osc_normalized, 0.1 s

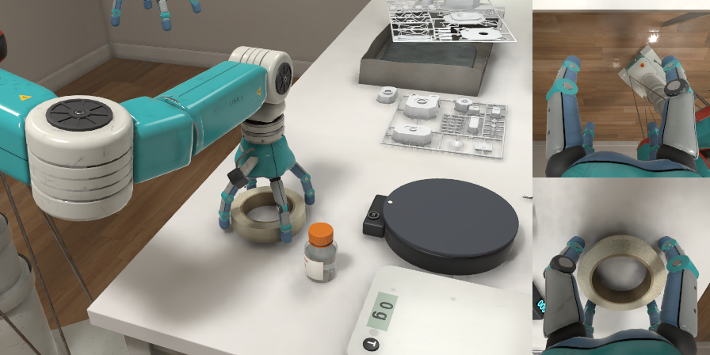R 472 -372 20, 0 0 -100, 0 100 0, 123, tips 0 -68 124, 68 0 123, 0 68 123, -68 0 123. L 419 -11 232, 0 0 -100, 0 -100 0, 126, tips 0 73 123, 73 0 123, 0 -73 123, -73 0 123. Camera 227 -1039 518, 29 80 -53, 92 -38 -5

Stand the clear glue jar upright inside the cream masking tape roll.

[0.000, 0.000, 0.000, 0.000, 0.000, 0.000, -1.00, 0.000, 0.000, 0.000, 0.000, 0.000, 0.000, 0.000, 0.000, 0.000, 0.000, 0.000, 0.000, 0.000, 0.000, 0.000, 0.000, 0.000, 0.000, -1.00, 0.000, 0.000, 0.000, 0.000, 0.000, 0.000, 0.000, 0.000, 0.000, 0.000, 0.000, 0.000]
